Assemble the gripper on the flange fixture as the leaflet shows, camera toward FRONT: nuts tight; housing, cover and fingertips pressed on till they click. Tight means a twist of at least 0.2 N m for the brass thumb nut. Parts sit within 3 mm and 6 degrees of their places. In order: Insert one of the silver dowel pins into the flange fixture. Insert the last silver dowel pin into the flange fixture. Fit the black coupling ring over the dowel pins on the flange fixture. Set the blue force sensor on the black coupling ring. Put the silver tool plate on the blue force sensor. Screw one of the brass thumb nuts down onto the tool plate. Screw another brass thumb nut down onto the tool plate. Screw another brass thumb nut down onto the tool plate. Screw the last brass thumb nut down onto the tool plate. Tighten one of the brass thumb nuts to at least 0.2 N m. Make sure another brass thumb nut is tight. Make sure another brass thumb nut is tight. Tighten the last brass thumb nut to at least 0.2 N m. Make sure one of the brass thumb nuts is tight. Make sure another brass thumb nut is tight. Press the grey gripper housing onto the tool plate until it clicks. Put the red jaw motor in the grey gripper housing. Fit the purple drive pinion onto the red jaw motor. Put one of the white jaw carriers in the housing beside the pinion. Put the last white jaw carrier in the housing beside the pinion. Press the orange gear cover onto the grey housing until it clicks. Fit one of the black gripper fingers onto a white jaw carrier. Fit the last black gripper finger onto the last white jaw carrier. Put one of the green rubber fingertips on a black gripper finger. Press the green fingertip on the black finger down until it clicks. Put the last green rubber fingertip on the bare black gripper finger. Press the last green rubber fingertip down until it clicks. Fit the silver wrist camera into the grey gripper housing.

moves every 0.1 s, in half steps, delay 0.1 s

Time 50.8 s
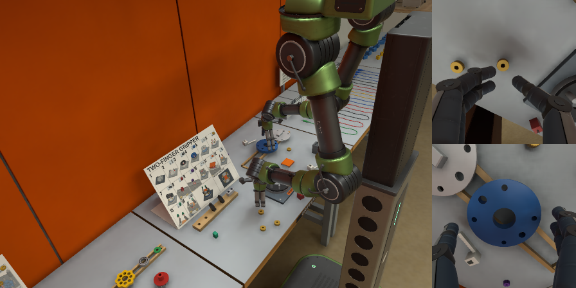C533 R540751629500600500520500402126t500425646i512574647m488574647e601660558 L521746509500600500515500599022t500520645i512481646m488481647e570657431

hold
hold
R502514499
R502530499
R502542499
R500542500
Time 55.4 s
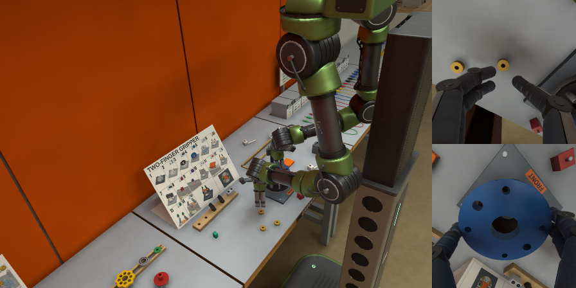C533 R543743550500600501520501402114t500435646i512566647m488566647e628662542 L521746509500600500515500599022t500520645i512481646m488481647e570657432

R500500497
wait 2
R502498499498500501500
R502500499
R502502499497498503500
R500506500
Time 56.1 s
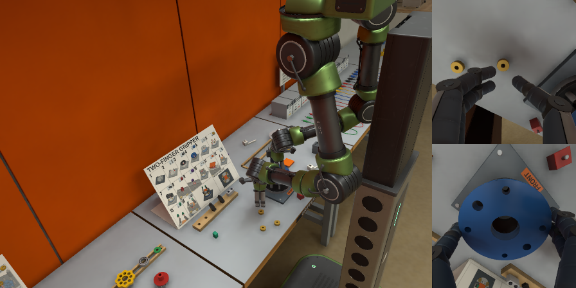C533 R543743550500600499520499402114t500435646i512566647m488566647e628662542 L521746509500600500515500599022t500520645i512481646m488481647e570657432

R502510499
R502512499
R502512499
R500510500
R502510499
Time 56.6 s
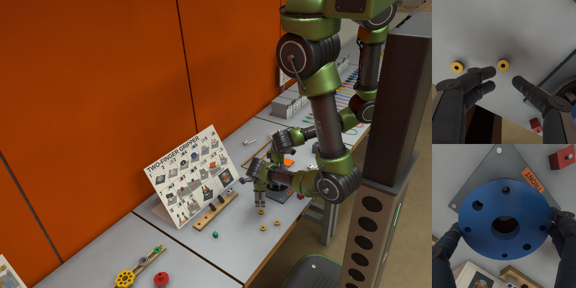C533 R542746550499600498521499402114t500435646i512566647m488566647e628662542 L521746509500600500515500599022t500520645i512481646m488481647e570657432

R502512499
R502512499
R502512499
R502512499
R502512499
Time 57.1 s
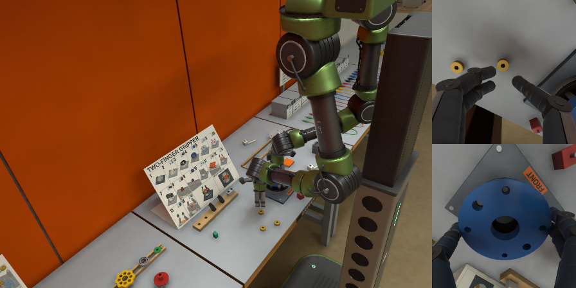C533 R542748550499600498521499402114t500434646i512566647m488566647e627662542 L521746509500600500515500599022t500520645i512481646m488481647e570657432

R502498499
hold
hold
hold
hold
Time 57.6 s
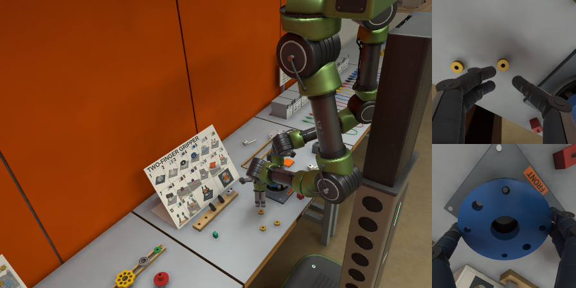C533 R542749550499600498521499402114t500434646i512566647m488566647e627662542 L521746509500600500515500599022t500520645i512481646m488481647e570657432

hold
hold
R503494500
R503490500
R503488500
R502490499501502502500
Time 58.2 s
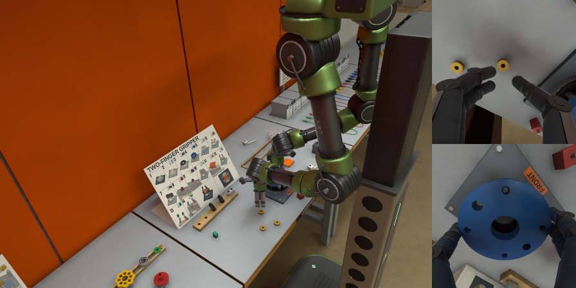C533 R543748550499600498521499402114t500434646i512566647m488566647e628662542 L521746509500600500515500599022t500520645i512481646m488481647e570657432

R502496499
R502504499
R502508499
R502510499
R502510499
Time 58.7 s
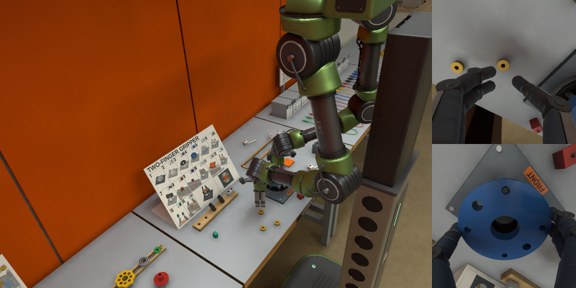C533 R543749550498600499520499402114t500434646i512566647m488565647e627662542 L521746509500600500515500599022t500520645i512481646m488481647e570657432

R502512499
R502514499498500501500
R503496500
R503492500
hold
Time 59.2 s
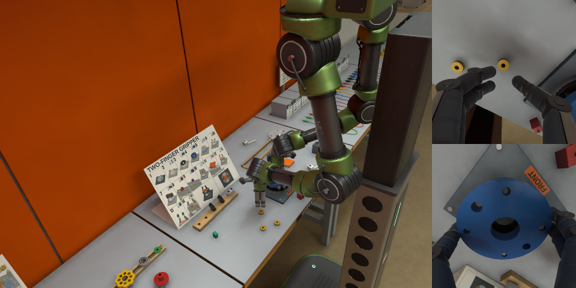C533 R543749550498600499520500402114t500434645i512565647m488565647e627662542 L521746509500600500515500599022t500520645i512481646m488481647e570657432

hold
hold
hold
R502494499
R502490499
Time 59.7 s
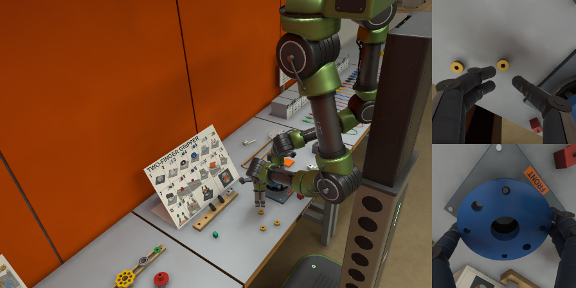C533 R543749550498600499520499402114t500434645i512565647m488565647e628662542 L521746509500600500515500599022t500520645i512481646m488481647e570657432

R502488499498500501500
R502490499497500503500
R502496499495500504500
R500504500
R502508499
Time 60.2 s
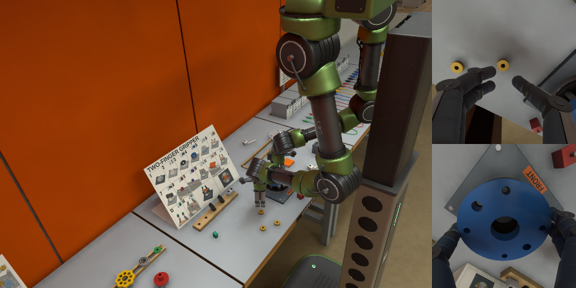C533 R543748550497600497520497402114t500434645i512565647m488565647e629662542 L521746509500600500515500599022t500520645i512481646m488481647e570657432

R502512499
R502512499
R502514499
R502496499
hold
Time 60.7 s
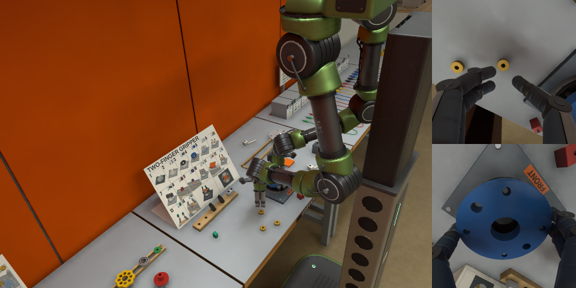C533 R542750550496600497520498402114t500434645i512565647m488565647e628662542 L521746509500600500515500599022t500520645i512481646m488481647e570657432

hold
hold
hold
hold
hold
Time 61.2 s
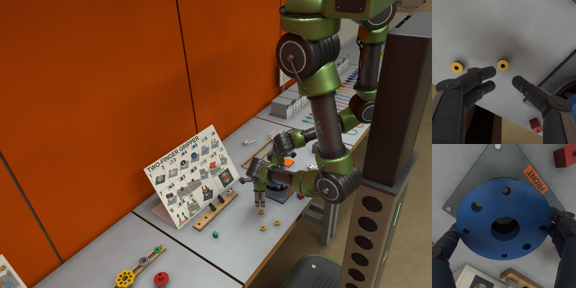C533 R542749550496600496520497402114t500434645i512565647m488565647e628662542 L521746509500600500515500599022t500520645i512481646m488481647e570657432

R503492500
R503488500
R503488500497500503500
R502494499
R502502499497498503500
R502508499
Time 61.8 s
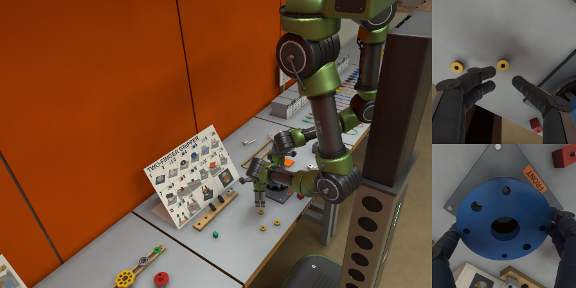C533 R542748550495600495520496402114t500434645i512565647m488565647e630662542 L521746509500600500515500599022t500520645i512481646m488481647e570657432

R503512500498500501500
R502512499
R502514499
R502494499
hold
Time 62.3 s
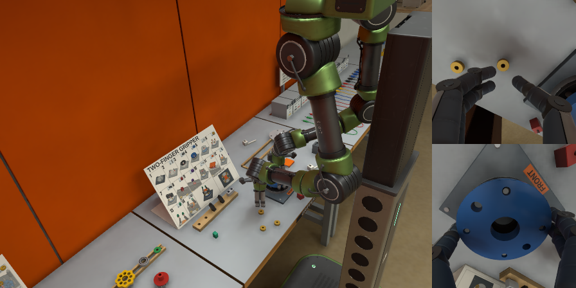C533 R542751550495600494521495402114t500434645i512565647m488565647e629662542 L521746509500600500515500599022t500520645i512481646m488481647e570657432

hold
hold
hold
hold
R502496499
R502490499
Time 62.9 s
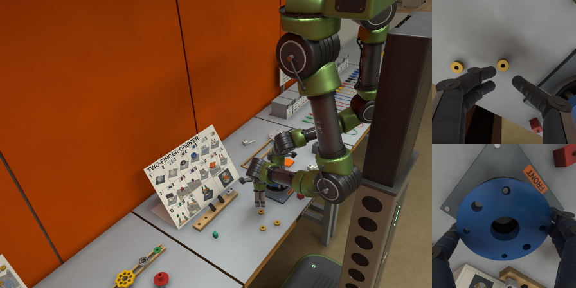C533 R542749550495600494521495402114t500434645i512565647m488565647e630662542 L521746509500600500515500599022t500520645i512481646m488481647e570657432

R502488499500500497500
hold
R500494500502500496500
R500502500
R500508500
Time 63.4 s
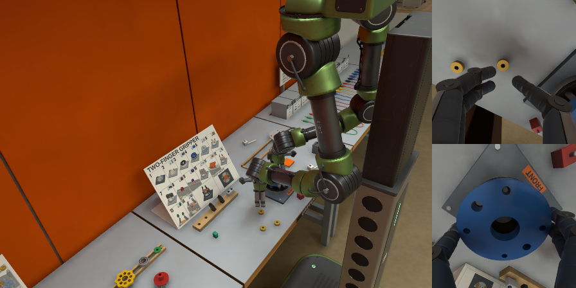C533 R542748550497600495521496402114t500434645i512565647m488565647e629662542 L521746509500600500515500599022t500520645i512481646m488481647e570657432

R502512499
R502512499
R502512499
R502512499
R502514499
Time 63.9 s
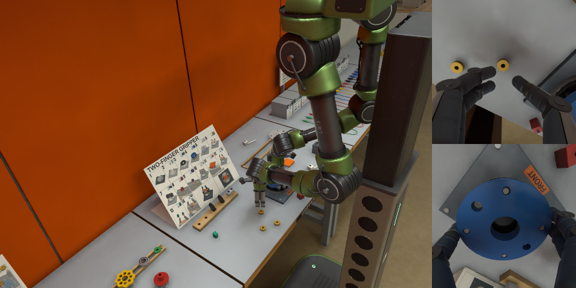C533 R542751550497600495521496402114t500434645i512565647m488565647e628662542 L521746509500600500515500599022t500520645i512481646m488481647e570657432

R502514499
R502512499
R503510500
hold
hold
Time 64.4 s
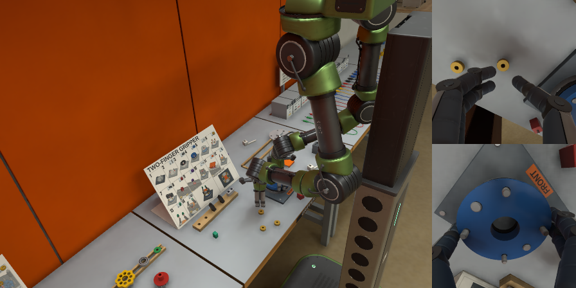C533 R542754550497600495521496402114t500434645i512565647m488565647e627662542 L521746509500600500515500599022t500520645i512481646m488481647e570657432

hold
R502498499
hold
R502500499t500511503i500490502m500492502
Rt500504501i500496501m500497501
Rt500499500i500501500m500501500
Rt500498500i500502500m500502500
Rt500497500i500503500m500503500
Rt500497500i500504500m500504500
Rt500493500i500506500m500505500
Rm500504500
Rt500497500m500503500
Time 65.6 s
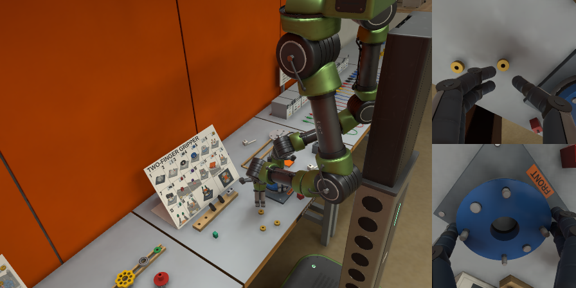C533 R543754550497600495521496402126t500425645i512573646m488573647e627662542 L521746509500600500515500599022t500520645i512481646m488481647e570657432

hold
R500496500
R500476500
R501452502
R504432515
R509424534
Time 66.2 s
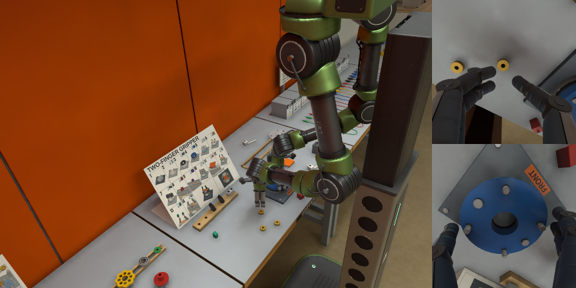C533 R543748550497600495521496402126t500425645i512574646m488574647e629662542 L521746509500600500515500599022t500520645i512481646m488481647e570657432

R514428571502500499500
R520440607
R524458635
R528474652503500497500
R530488661
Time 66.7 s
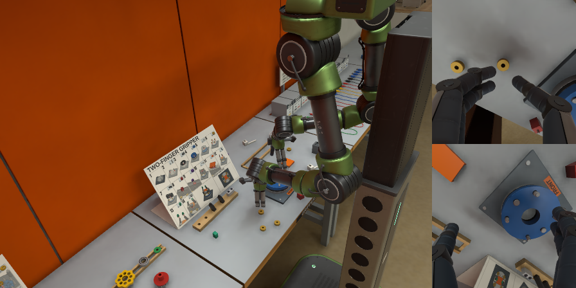C533 R546737570498600495521495402126t500425645i512574646m488574647e633662538 L521746509500600500515500599022t500520645i512481646m488481647e570657432

R529496664
R531504665504500499500
R531508665
R532514664506502498500
R529516664
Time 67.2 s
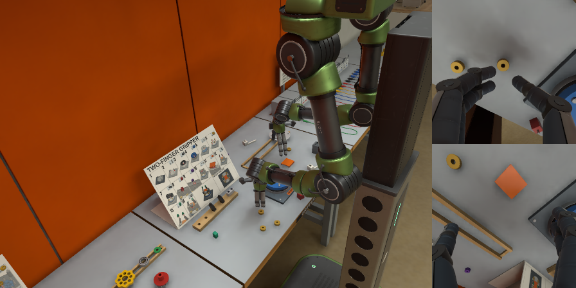C533 R552738603498600496521496402126t500425645i512574646m488574647e624663538 L521746509500600500515500599022t500520645i512481646m488481647e570657432

R531520663506502498500
R529524664
R530528661504500499500
R528532660504500499500
R527534645504500499500
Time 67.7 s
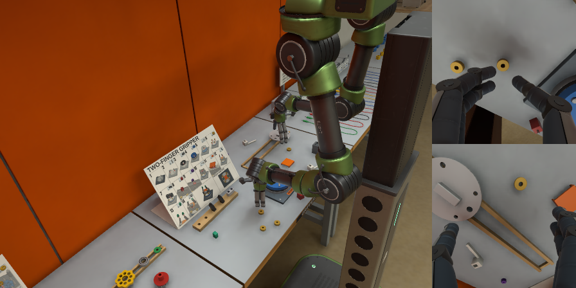C533 R557743635499600498520498402126t500425645i512574646m488574647e610662553 L521746509500600500515500599022t500520645i512481646m488481647e570657432

R523536628504500499500
R518534596
R513530567
R508520535
hold
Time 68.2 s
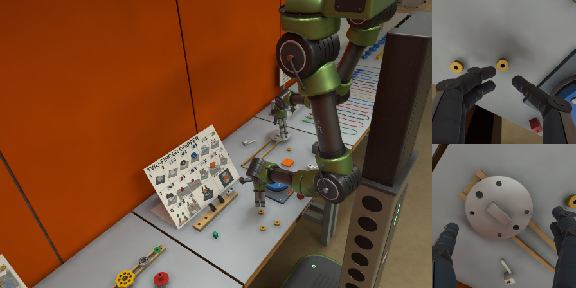C533 R561750654500600499520499402126t500425645i512574646m488574647e603657569 L521746509500600500515500599022t500520645i512481646m488481647e570657432

R503502503
hold
hold
R499510498
R499520498
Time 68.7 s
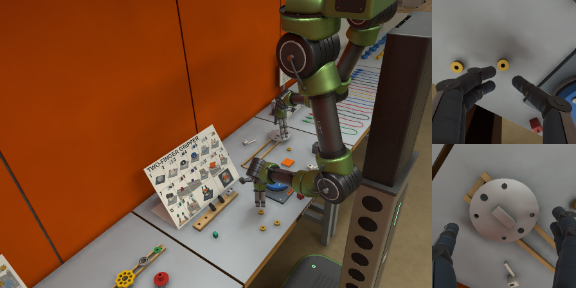C533 R561751655500600500520500402126t500425645i512574646m488574647e603657570 L521746509500600500515500599022t500520645i512481646m488481647e570657432

R499534498
R500540500
R502540499502500499500
R502532499
R502520499
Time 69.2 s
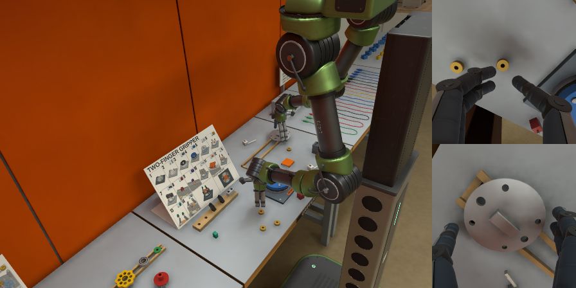C533 R561758655500600500520500402126t500425645i512574646m488574647e600654575 L521746509500600500515500599022t500520645i512481646m488481647e570657432

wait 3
R500498497
hold
Rt500506500i500494500m500495500
hold
hold
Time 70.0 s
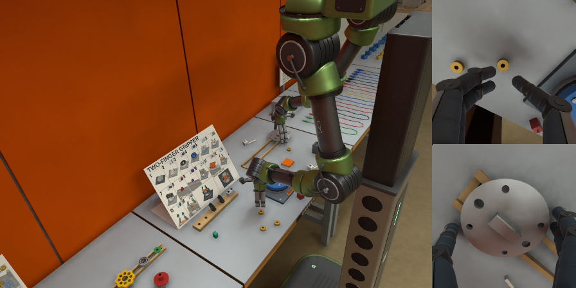C533 R561759655501600500520500402126t500428645i512571647m488571647e599654576 L521746509500600500515500599022t500520645i512481646m488481647e570657432

Rt500505500i500495500m500496499
Rt500505500i500495500m500496500
Rt500505500i500498500m500496500
Rt500502500m500499500
Rt500507502i500494502m500496501
Rt500512503i500489502m500491502
Rt500516503i500487503m500488503
hold
Ri500486502m500488502
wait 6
R500496497
hold
hold
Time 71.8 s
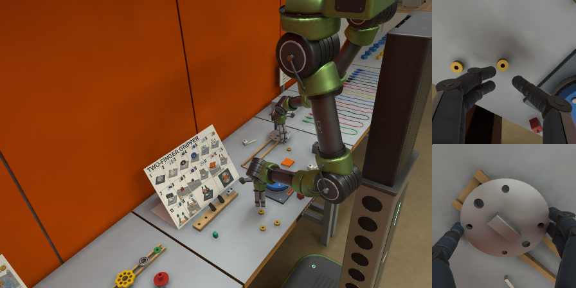C533 R561759655501600500520500402113t500435645i512566646m488565647e599654576 L521746509500600500515500599022t500520645i512481646m488481647e570657432

hold
R500492497
R501486494
R496474473
R492462445
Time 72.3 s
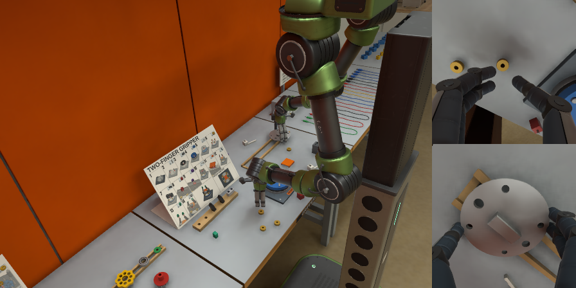C533 R560758654501600500520500402113t500435645i512566646m488565647e600655574 L521746509500600500515500599022t500520645i512481646m488481647e570657431

R484456400
R479452365
R475456338
R472458328
R471464323
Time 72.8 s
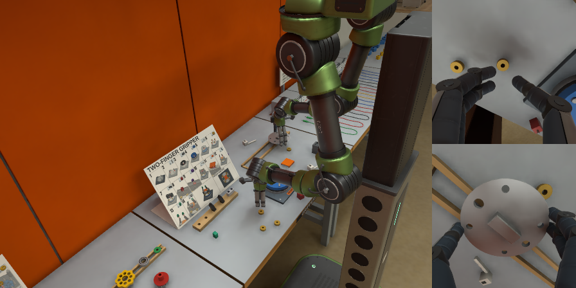C533 R556750629501600501520500402113t500435645i512566646m488565647e611662550 L521746509500600500515500599022t500520645i512481646m488481647e570657431

R471468323
R471472323
R471474323
R469478322
R471480321
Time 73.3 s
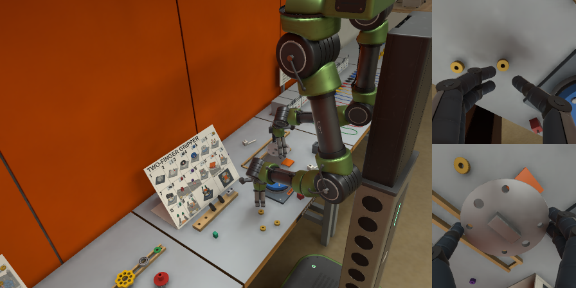C533 R550744594501600501520501402113t500435645i512566646m488565647e626662538 L521746509500600500515500599022t500520645i512481646m488481647e570657432

R471484321
R471486323
R471492333
R475500351
R480508383
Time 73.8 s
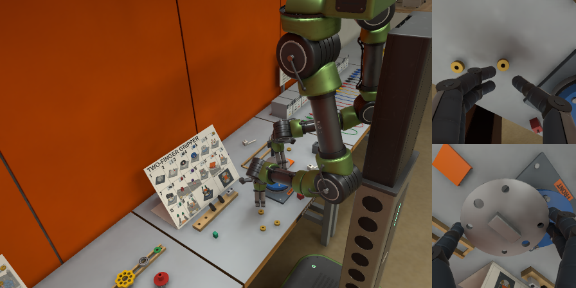C533 R544742560500600501520501402113t500435645i512566646m488565647e630662541 L521746509500600500515500599022t500520645i512481646m488481647e570657432

R486514416
R491512451
hold
hold
hold
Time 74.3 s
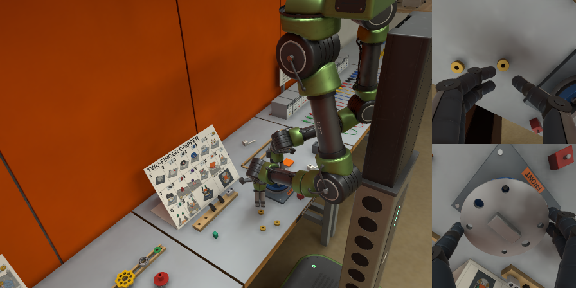C533 R542744549501600500520500402113t500435645i512566646m488565647e627662542 L521746509500600500515500599022t500520645i512481646m488481647e570657432

hold
hold
hold
R500500500
hold
R501500502
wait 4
R502500499
R504500499500500503500
R504504499
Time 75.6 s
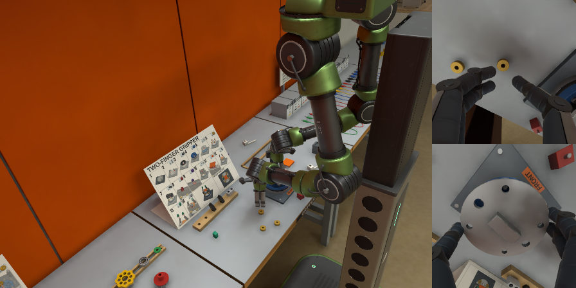C533 R542744550500600500520500402113t500435645i512566646m488565647e627662542 L521746509500600500515500599022t500520645i512481646m488481647e570657432

R504508499500500503500
R502510499
R502512499
R502512499
R502512499
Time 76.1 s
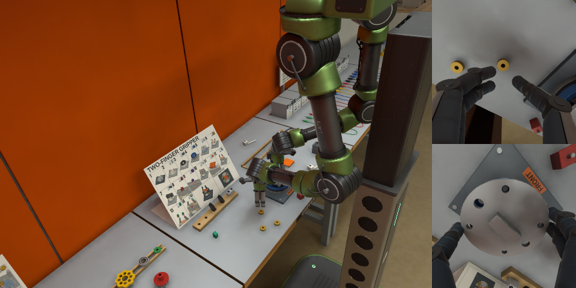C533 R543747550499600500520500402113t500435645i512566646m488565647e627662542 L521746509500600500515500599022t500520645i512481646m488481647e570657432

R502512499
R502514499
R503514500
R502514499
R502510499
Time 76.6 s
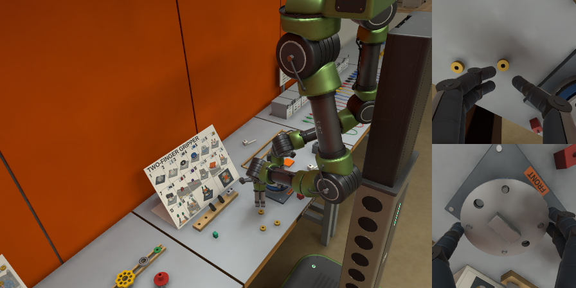C533 R543749550499600500520500402113t500435645i512565646m488565647e626662542 L521746509500600500515500599022t500520645i512481646m488481647e570657432

R502506499
R502498499
hold
hold
hold
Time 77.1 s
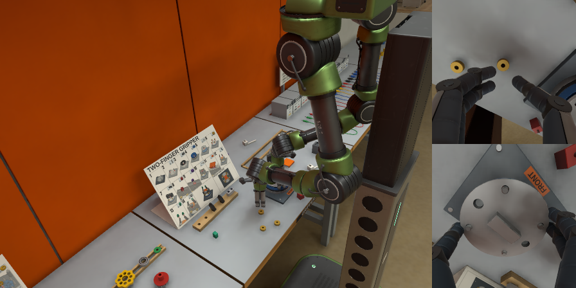C533 R543750550499600500520500402113t500435645i512565646m488565647e626662542 L521746509500600500515500599022t500520645i512481646m488481647e570657432

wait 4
R500500500
R499504498
R500506500
hold
hold
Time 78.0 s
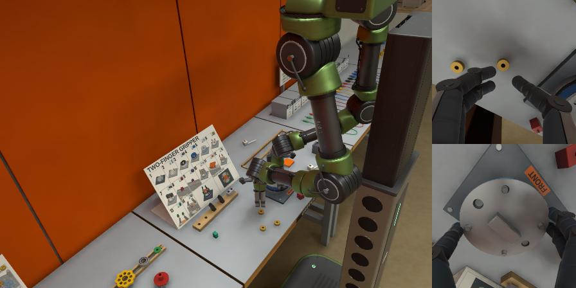C533 R542750550499600500520500402113t500435645i512565646m488565647e626663542 L521746509500600500515500599022t500520645i512481646m488481647e570657432

hold
Rt500513502i500488503m500491502 L500514500500484500500t500503500i500498500m500498500
R502498499t500505501i500495501m500496501 L500530500500468500500t500508500i500492500m500492500
R502488499t500499500i500501500m500501500 L500542500500458500500
R502476499t500498500i500502500m500502500 L500542500500458500500
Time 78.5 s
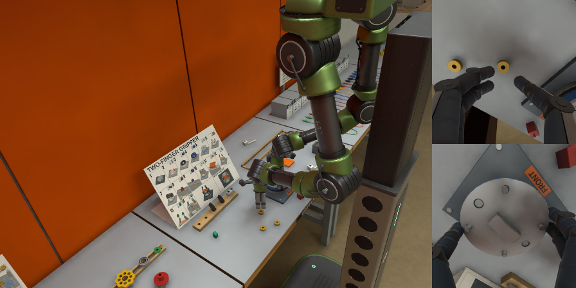C533 R542750550499600500520500402115t500434645i512566646m488566647e626663542 L521750509501600500502500600034t500526646i512475647m488475647e569658431

R502460499t500497500i500503500m500503500 L502530499501470502500i500498500
R503452503t500496500i500504500m500504500
R509450521t500492500i500507500m500506500
R518452547500498500500m500505500 L502500499
R533456589500494500500
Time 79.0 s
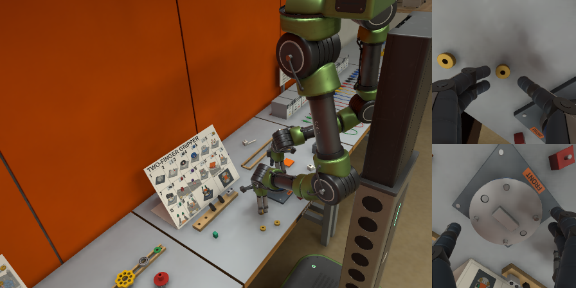C533 R543742552499600500520500402126t500426645i512574646m488573646e630662542 L520754509500600501489499599038t500528646i512473647m488473647e568658431

R545462623500490500500
R555468648502490499500
R561472659503490500500
R563476665503488500500i500499500
R563478665503488500500
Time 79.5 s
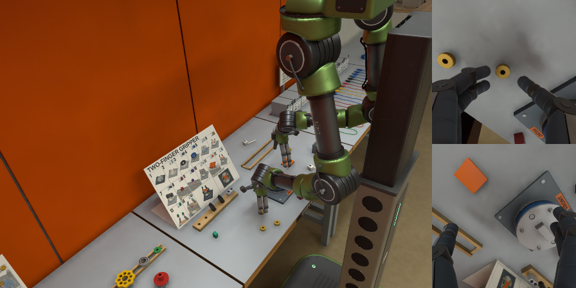C533 R553735580499600498527499404126t500425645i512575646m488574646e637661535 L521754509500600501489499599038t500528646i512473647m488473647e568658431

R563480667504488499500
R562482666504488499500
R557486657504490499500
R552488641504490499500
R542492610
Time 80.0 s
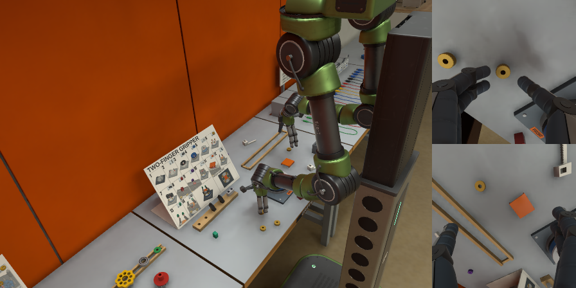C533 R565732611500600499534499406126t500425645i512574646m488574646e628662532 L520754509500600501489499599038t500528646i512473647m488473647e568658430

R531492580502494499500
R519496546
hold
hold
hold
